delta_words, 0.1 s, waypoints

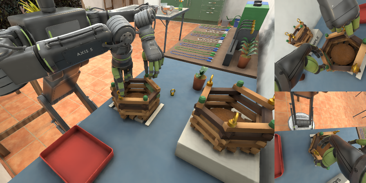R -71 331 429, 7 94 -33, -21 34 92, 50, tips 15 12 123, 24 78 125, 6 77 125, -10 41 61, -22 40 56. L 45 335 553, -1 100 0, -37 0 93, 31, tips 18 -25 124, 24 -71 125, 6 -71 125, -10 -40 66, -21 -39 59. Base. Camera 482, -2 62 78, 100 3 0

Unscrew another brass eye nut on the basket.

R near 1 cw 4 open 1t500501501i500501500m500501500r500498503l500500502 L left 1 down 6 tipaway 1 ccw 1 close 1t501499501i500500500m500500500l500500500 B500500500
